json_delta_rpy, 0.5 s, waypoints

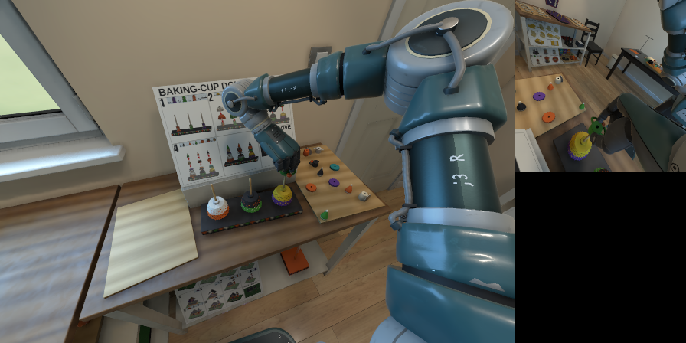R 474 -198 951, 6 -21 -98, -85 -53 6, 10, tips 15 29 125, 15 63 126, 7 44 67, -10 42 59, -21 41 54. Base. Head -14 43. Camera 134 -23 1281, 71 -18 -69, -25 -97 0

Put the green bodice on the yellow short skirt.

{"arm": {"position": {"x": 0.0, "y": 0.0, "z": -16.0}, "grip": 0.00, "thumb": {"thumb_x": 1.0, "thumb_y": 8.0, "thumb_z": -1.9}, "index": {"index_x": 1.0, "index_y": -7.8, "index_z": -2.0}, "middle": {"middle_x": -0.1, "middle_y": 0.0, "middle_z": -0.2}, "ring": {"ring_x": 0.6, "ring_y": -0.5, "ring_z": 0.5}, "little": {"little_x": 0.5, "little_y": -0.1, "little_z": 0.0}}, "base": {"forward": -0.1, "left": -0.9, "turn_left": 0.0}}
